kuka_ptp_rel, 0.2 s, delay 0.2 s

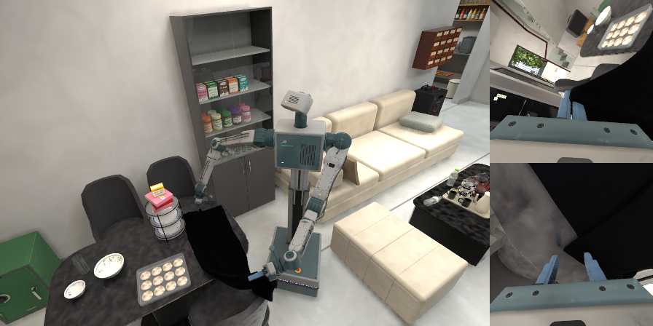R joints -45 63 72 58 -33 -108, 163 -775 785, 5 -26 -96, 98 20 0, 47. L joints 46 -16 42 61 -49 -144, 822 -129 1077, 49 -84 -24, -48 -3 -88, 3. Torso joints 915. Camera 1448 114 2162, -79 -28 -55, -28 96 -8

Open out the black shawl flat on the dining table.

R: PTP_REL {A1 1.69, A2 -1.12, A3 -1.43, A4 -0.08, A5 -0.52, A6 -1.79}
L: PTP_REL {A1 0.16, A2 -0.05, A3 -0.36, A4 0.06, A5 0.14, A6 -0.15}
L: GRIP(0.3)
